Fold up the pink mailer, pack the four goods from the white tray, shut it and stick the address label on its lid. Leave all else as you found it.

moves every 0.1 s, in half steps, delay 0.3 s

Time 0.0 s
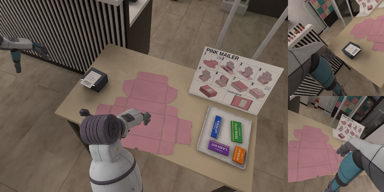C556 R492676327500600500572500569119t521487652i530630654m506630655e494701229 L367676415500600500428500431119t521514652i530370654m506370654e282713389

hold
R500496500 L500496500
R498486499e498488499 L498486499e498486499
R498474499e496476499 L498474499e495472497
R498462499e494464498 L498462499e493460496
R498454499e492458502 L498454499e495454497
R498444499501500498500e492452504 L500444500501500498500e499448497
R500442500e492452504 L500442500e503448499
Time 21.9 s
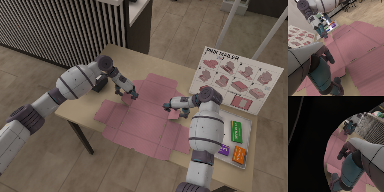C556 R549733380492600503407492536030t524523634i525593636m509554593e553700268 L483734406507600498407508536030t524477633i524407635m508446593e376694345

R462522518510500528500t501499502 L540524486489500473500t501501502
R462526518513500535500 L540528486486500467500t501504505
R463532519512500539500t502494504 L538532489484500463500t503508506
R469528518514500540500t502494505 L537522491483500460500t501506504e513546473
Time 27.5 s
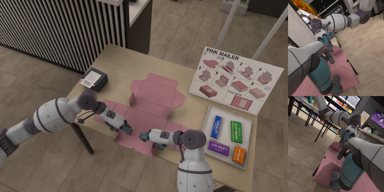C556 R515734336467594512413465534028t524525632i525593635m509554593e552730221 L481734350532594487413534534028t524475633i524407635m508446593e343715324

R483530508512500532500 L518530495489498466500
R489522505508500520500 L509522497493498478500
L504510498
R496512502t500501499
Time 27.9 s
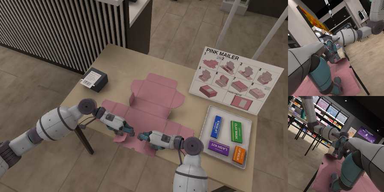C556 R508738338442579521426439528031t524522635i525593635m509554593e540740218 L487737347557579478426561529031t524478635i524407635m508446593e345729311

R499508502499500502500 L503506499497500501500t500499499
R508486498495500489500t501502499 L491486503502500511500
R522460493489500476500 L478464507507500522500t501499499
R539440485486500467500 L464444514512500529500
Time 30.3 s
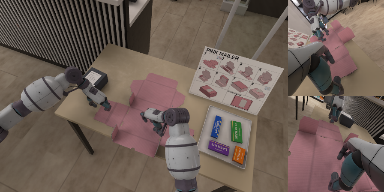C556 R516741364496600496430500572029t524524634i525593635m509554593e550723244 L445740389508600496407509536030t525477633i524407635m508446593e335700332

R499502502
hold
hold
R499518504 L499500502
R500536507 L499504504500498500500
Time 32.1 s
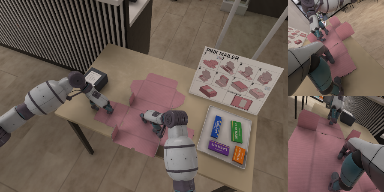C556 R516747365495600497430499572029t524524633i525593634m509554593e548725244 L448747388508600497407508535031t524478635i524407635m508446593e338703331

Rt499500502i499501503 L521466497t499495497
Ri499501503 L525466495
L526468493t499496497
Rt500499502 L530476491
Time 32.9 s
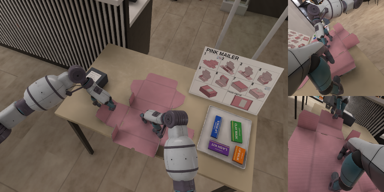C556 R516747365495600497430499572029t524524634i524592635m509554593e548725243 L453733386508600497407509535028t524475632i524407635m508446593e339699334

L535522490
L528524494t500501502
L521518497
Rt500498502 L513512499
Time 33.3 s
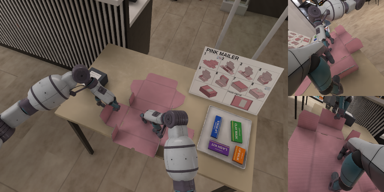C556 R516747365495600497430498572029t524524634i524592635m509554593e548725244 L460731384508600497407509535027t523474631i524407635m508446593e343700336

L507506500t500501501
Ri499503502
Rt500498501
hold
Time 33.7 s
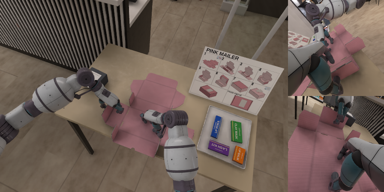C556 R516747365495600497430498572029t524524634i524592635m509554593e548725244 L464735382508600497407509535029t523476633i524407635m508446593e346702335

L502502504i500504500
L499502504i501505500
L498502506i501505500
Rt500498502i499504503 L499502504i500505500
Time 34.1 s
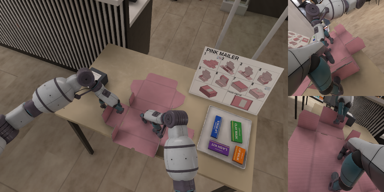C556 R516747365495600497430499572029t524524633i524592635m509554593e548725244 L464735382508600497407509535030t523477634i524407635m508446593e346702335

Li500505500
L501502503i500505500
Li500505500
Li500505500
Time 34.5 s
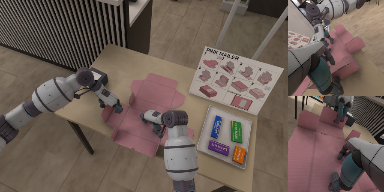C556 R516747365495600497430498572029t524524633i524592635m509554593e548725244 L463734383508600497407509535026t524477634i525415635m508446593e346701335

L502504504i500505500
Li500505500
Li500505500
Ri499505503 L499502504i500505500
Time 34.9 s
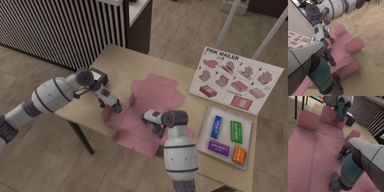C556 R516747365495600497430498572029t524524633i524592635m509554593e548725244 L463734383508600497407509535023t524477634i526420635m508446593e345701335

Li501505500
Rt500498503i499505504 Li501505500
L502504504i501505500
Li500505500
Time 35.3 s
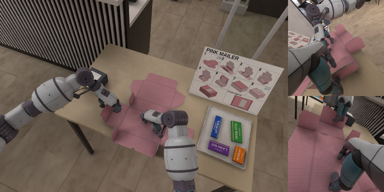C556 R516747365495600497430498572029t524524633i524592635m509554593e548725244 L462734383508600497407509535020t524477634i527426635m508446593e345701335

Rt500497502 Li500505500
L502504504t500495499i500503498m500500498
Lt501487497i502509494m500500496
Lt501480494i503514489
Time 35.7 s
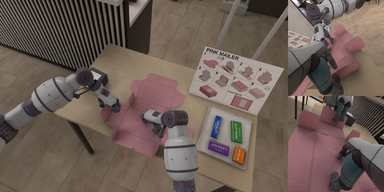C556 R516747365495600497430498572029t524524634i524592636m509554593e548725244 L462734383508600497407509535017t524477634i527433636m508446593e345701335

L502504504t501481494i503514490m500500496
Ri499506503 L501504503t501484495i502513494m500500496
Rt500497502 Lt502480492i502513495
Lt502480491i502513493m500500496
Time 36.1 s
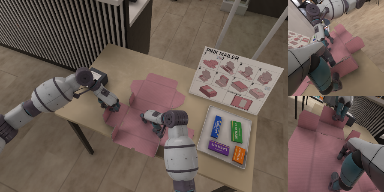C556 R516747365495600497430498572029t524524634i524592636m509554593e548725244 L462734383508600497407509535000t525464632i530444628m508445589e345701335

L502504504t502478489i503513491m501500496
Rt500496502 L502504504
Li503513490m500500496
hold
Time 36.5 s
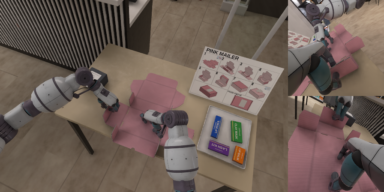C556 R516747365495600497430498572029t524524634i524592636m509554593e548725244 L462734383508600497407509535000t524463634i530444631m508445585e345701335

Rt499496501i498506502
L506502502m500500496
L518488498
L532470495
Rt500496502 L542452492
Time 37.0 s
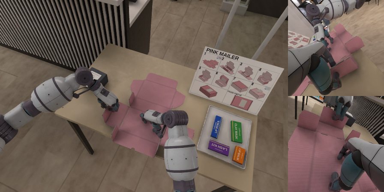C556 R516747365495600497430498572029t524524634i524592635m509554593e548725244 L462734383508600497407509535000t524463634i530444631m509444583e345701335

Rt500497502i498507503 L547446488e527480520
L552446484e530480520
Rt501498502 L555456482
L561464481
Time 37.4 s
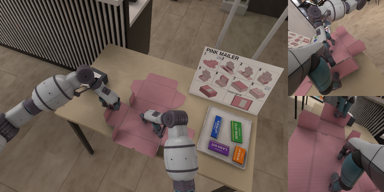C556 R516747365495600497430499572031t523522633i524593635m509554593e548725244 L466727382508600497407508535000t525463634i530445631m509442581e349698338

Ri498506504 L567472479
Rt501498503 L569480479
L565486481
L543484490
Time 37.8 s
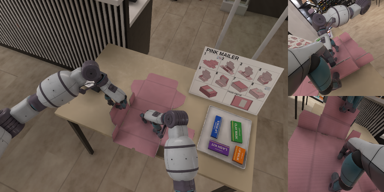C556 R516747365495600497430499572030t523523633i524593635m509554593e548725243 L477718378508600497407508536000t524463634i530445631m509443580e357696342

Rt501498502 L514488500
L481490511
L455496521t502477487
L434500531
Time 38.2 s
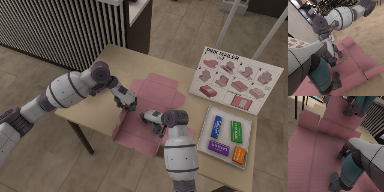C556 R516746365495600498430498571030t524523634i524593635m509554593e548724244 L486716374508600497407508536000t525463635i530445632m509443580e364696343

Rt501499501 L428504532i503513489
Ri498505504 L448502523t502478487e460492495
Le483492501
hold
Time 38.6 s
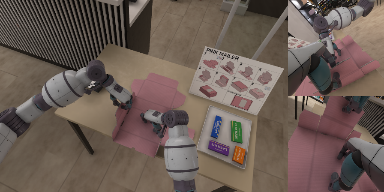C556 R516747365495600498430498571030t524523634i524593635m509554593e548724244 L479716377508600497407509535000t524463635i530445632m509443579e358696342

hold
Rt502499501 L501500503t502479488i503513491
Lt502486499i500502506m500505507
Lt500508514i495471522m499497540
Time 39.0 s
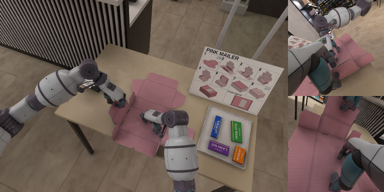C556 R516746365494600498430498571030t524523634i524593635m509554593e548725243 L473717380509600497407510535000t524463635i529444632m509444579e353696341

Lt497536519i496443522m497464567
Lt497546514i501435512m495434565
Ri499504504 Lt500537503i504460500m498430534
Lt500520497i504483497
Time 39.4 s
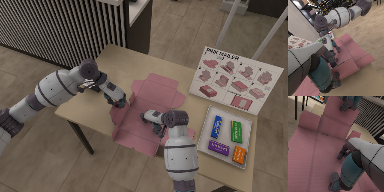C556 R516747365495600498430498571030t524523633i524594636m509554593e548725243 L472716380509600497407510535006t525465645i527428650m509449604e352695341

L501504503t499510497i502493498m501481500
Lt499505499
Ri499504503
R499516497 L501486503
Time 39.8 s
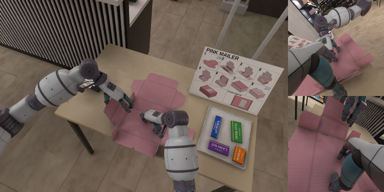C556 R516747365494600498430498571030t524523634i524593636m509554593e548725243 L472717380508600497407509535111t523508653i529377656m505376655e353696341

R499496497 L501460503
R498460499t501499501 L501434503
R497420501t499500500i499502502 L500422500
R498416499t499501499i501498498 L498436499t500501500
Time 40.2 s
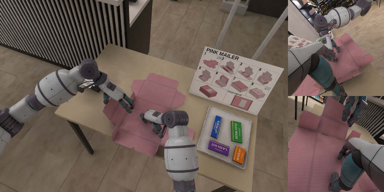C556 R516747365495600497430498572031t525523634i524594636m509554593e548725243 L472715380508600497407509535119t522513652i530370654m505370655e353694342

R499456497t499501499i501496497 L499468497
hold
hold
hold
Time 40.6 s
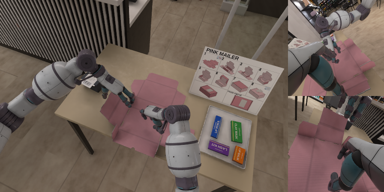C556 R516734365496600497430499572032t525523634i523596638m509554593e551721247 L472702380508600497407509535119t522514652i530370654m505370655e354690344

hold
hold
R499500497 L498502499
L498502499
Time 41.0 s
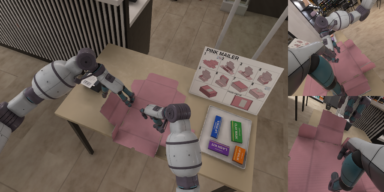C556 R516733365496600496430500572030t524524634i524593636m509554593e551720247 L473701380508600497407509535119t522514652i530370654m505370655e354690344

hold
R498502499
hold
hold
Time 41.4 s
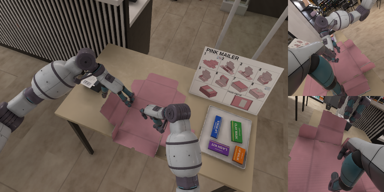C556 R516733364496600496430500572030t524524634i524593636m509554593e551720247 L472701380508600497407509535119t522514652i530370654m505370655e354690344

hold
Rt500497505i500504507m500500506
Rt501487515i501517516m499507528
Rt500474519i502529517m497537553
Rt500469512i505528509m494565551
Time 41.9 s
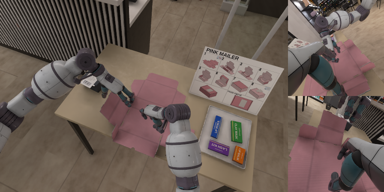C556 R516733364496600496430500572031t524523635i524594638m509554594e551720247 L472701380508600497407509535119t522514652i530370654m505370655e354690344

Rt499478503i505514502m498566530
Rt497490499i504506499m502534508
Rt497495499m502517500
hold
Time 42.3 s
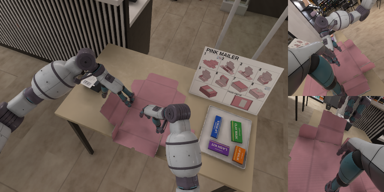C556 R516733364496600496430500572100t525494653i527626654m503602652e551720247 L472701380508600497407509535119t522514652i530370654m505370655e354690344

Ri500501500
R503494488499506512500t500509501i500493501m500493500 L515500496498492503500t500495502i500503501m500503500
R508482467495516533500t500513501i500488501m500488500 L542498487493476507500t500491502i500507501m500507500e521492509
R513472448494526549500t500514501i500487501m500488500 L565498478491462511500t499489501i500510501m500510500
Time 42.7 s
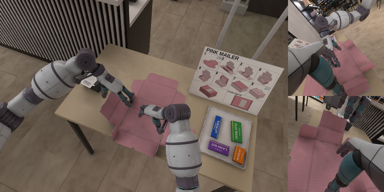C556 R516733364496600496430500572119t521486652i530629653m505629654e551720247 L472701380508600497407509535119t522514652i530370654m505370655e354690344

R515470441494530556500t500511500i500489500m500490500 L573498477491458511500t499489500i500510500m500511500
R512470438495530559500t500511500i500490500m500490500 L573504477491458511500t499490500i500509500m500511500
R511472440493530560500t500511500i500489500m500489500 L571516480492458509500t500490500i500510500m500511500
R510474442493530560500t500511500i500490500m500489500 L569530479492458504500t500490500i500510500m500511500
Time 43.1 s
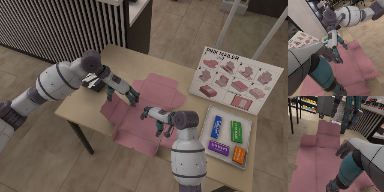C556 R517728356467594496444484581093t522502653i530615655m506616654e550727236 L483701376503600492401504514100t521502654i530381655m505381654e360688346

R508476441492530559500t500504500i500495500m500495500e451556419 L568546478493460500500t500489500i500510500m500511500
R508476438493528558500t500503500i500495500m500495500 L563560474492464497500t500490500i500510500m500511500
R508474438495528559500t500499500i500499500m501500500 L555572479494466498500t500491500i500510500m500505500
R507478440495530559500t500507500i500495500m500497500 L542582484497474498500t500498500i500504500m500505500
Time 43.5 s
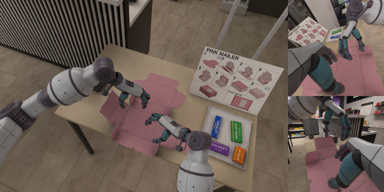C556 R517722345436577502468471590070t522513653i530603655m506604654e546734223 L495705373501599486401500488078t521491654i530393655m506393654e367690347

R503486445493530560500t499500500i500499500m500499500 L526590491499486497500t500498500i500503500m500503500
R501518455494524549500t500501500i500499500 L511596495t500502500m500501500
R500568471496514531500t500499500m500498500 L501596498t500494499i500506499m500502499e491536477
R498580484t500501500 L499574502t500499500i500501500m500501500
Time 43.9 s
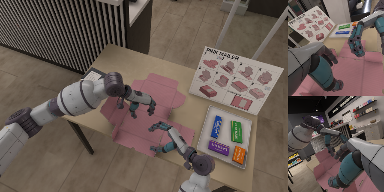C556 R518715332411542517504469595062t522517653i530599655m506601654e530748202 L506722368506598483405500468060t521483654i530402655m506402655e373700342

R499552494 L501542503t500498500i500501500
Li500498500
R501502498500500500500
hold
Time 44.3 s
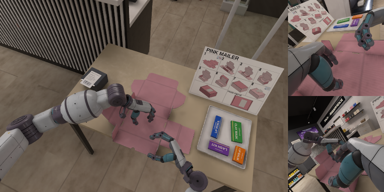C556 R518726328407530523514472595063t521516653i530599655m506599654e520752194 L506736368506598483405500467055t521480653i530405655m506404654e371706338

R500506500 L498502499
R502532501 L503518499
R506556502499500502500 L504536501
R509548511 L503540499
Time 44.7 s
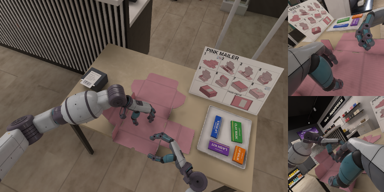C556 R518727328407530523514472595062t521517653i530599655m506599654e519752194 L506737368506598483405500467056t521480653i530404654m506404654e371706338

R512520525 L500528500
R512498532 L498526499
R512492532500502500500 L497528501
R513480530499506502500 Lm500498502
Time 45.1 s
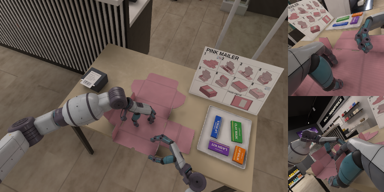C556 R519735330407529523514472595062t521517653i530599655m506599654e517753194 L507741368507598484405501467055t521480653i530404654m506405653e372708337

R515472532501508503500e499502523
R517466535502508504500t497506500e498500528
R518468541502508504500t497507500e501500532 Lm500498503
R522472543501510506500t496508500 Lt500501500
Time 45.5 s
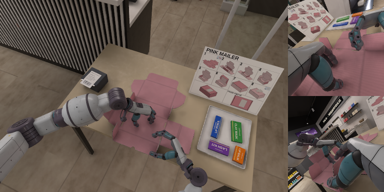C556 R521732335407528524517473595067t524512653i530599655m506599654e519752199 L507741368507599485405502467055t521480653i530404654m506405653e372708336

R522478546501510506500t496509500
R522486550502510504500t495510499 Lm500497503
R522494553502508504500t495509499 L498528499495500504500
R522504553502508504500t495508499
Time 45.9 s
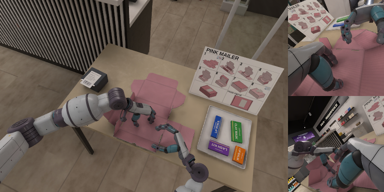C556 R525725343408524531524473593065t523513654i530599655m506599654e519752206 L507741368508599485406503467055t522480653i530404654m506405654e372709336

R522510553502508504500t494506499 Lt499501500
R521518552502510504500 Lm499496503
R518524545502508504500t492502500
R512522529503506502500t492499500 Lm499495503
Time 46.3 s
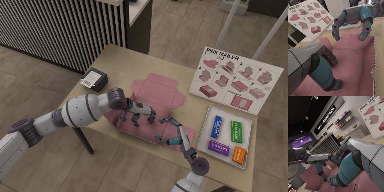C556 R529723351409522535529473592059t524520653i530599655m506599654e520751212 L507741368508599485406503467055t522480653i530404654m506405654e372709336

R507512519500504500500t491496500 Lm500495504
R512476532488502504500t489496499 L497528501m500494504
R522440560474502509500t488496499
R534440593470508509500t492497499
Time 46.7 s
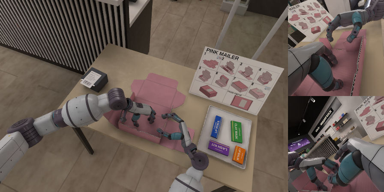C556 R532725358410520539534474590057t526522653i530599655m506599654e519750218 L507741368508599485406503467055t521480653i530404654m505405654e372709336

R535472610469516506500t502497500
R531500612472524503500t506498501e522462575 Lt499500500m499493503
R526512601473526501500e508470563 Lm499492503
R518538570474526502500t504500501 Lt499499500
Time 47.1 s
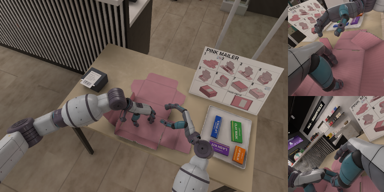C556 R536716371410522538537491592061t514518652i530599655m506599654e528744226 L507741368508599486406503467055t521481653i530404654m506406654e371709336

R509564540479524503500 Lm499491503
R503578517486518503500t501500500
R501572506492510502500
R497550491 Lm500491504
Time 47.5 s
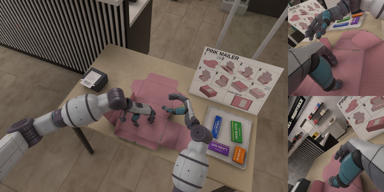C556 R541720389416527547551509586062t521517653i530599655m506599654e531738239 L507741368508599485406503467055t521480653i530404654m506405654e371709336

R493524478
R490502472500502500500
R490490472498502503500 Lm499490504
R492478476493506514500
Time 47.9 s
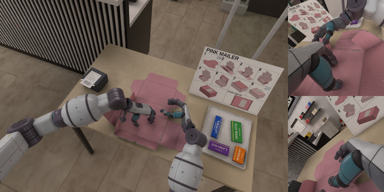C556 R540732388419529551556513582062t521517653i530599655m506599654e527742235 L507741368508599485406503467055t521480653i530404654m506405654e371709336

R494468479487510527500
R492464476483510537500
R490466472483508537500m499493500 Lm499489503
R487472465486506532500m499491499
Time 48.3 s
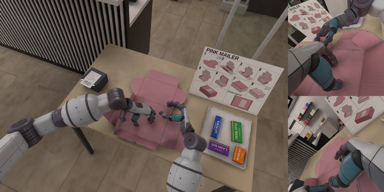C556 R538728383419526553558519580065t521517653i530599655m506604655e527743231 L507741368509599485406503467055t521480653i530404654m506405654e371709336

R483482460491504525500m498489499
R482492455m497489499 Lt500500501m499488504
R481500453494496508500m497490499
R482510452496486502500
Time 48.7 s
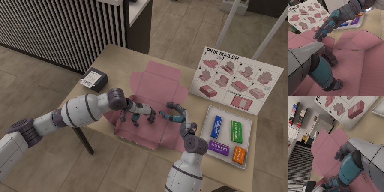C556 R536719377418512555555538574065t521517653i530599655m508604655e524745229 L507741368508599485406503467055t521480653i530404654m506405654e371709336

R485518454496478499500m497496499 Lt500501500
R491524460496470495500m496499500
R492524468496466495500m496502500 Lt501502499m498488503
R498524484498470496500m496505501
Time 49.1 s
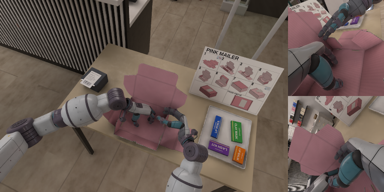C556 R532717367415511551551539577059t521517653i530599655m507594654e524747221 L507741368508599485406503467054t521479654i530404654m506404654e371709336

R506522499498476499500m497506501
R506522506496486502500m497506501 Lm499488504
R503520507495492504500m496508501
R501520506m496510501
